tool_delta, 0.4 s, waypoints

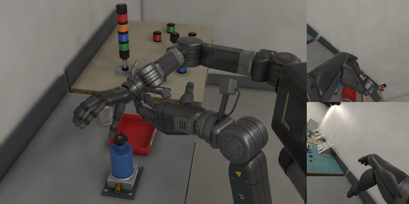R -156 607 757, -46 72 -52, -58 -69 -44, 96, tips 15 -12 123, 21 106 124, 4 106 125, -13 107 122, -28 104 102. L 21 433 675, -17 6 98, 98 -8 18, 96, tips 15 12 123, 21 -106 124, 4 -106 125, -13 -107 122, -28 -104 102. Camera 1775, -1 57 82, 100 1 0

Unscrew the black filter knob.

R487450527541493560500t500500500i500500500m500500500r500500500l500500500 L500500500500500500500
